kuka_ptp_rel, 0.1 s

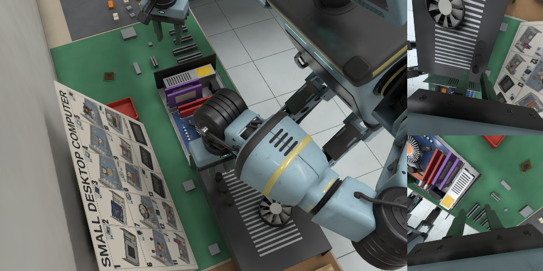R joints 150 63 -102 127 108 -93 18, 401 -278 956, -1 0 -100, 70 -71 -1, 43. L joints 135 32 -91 105 102 -93 -25, 486 120 941, 0 0 -100, 99 -14 0, 25. Torso joints 330. Base. Camera 668 400 1641, -24 -45 -86, -87 50 -2

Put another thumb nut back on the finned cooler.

L: PTP_REL {A1 -0.91, A2 0.12, A3 -0.38, A4 0.40, A5 -0.97, A6 0.68, A7 0.18}
L: GRIP(31.5)
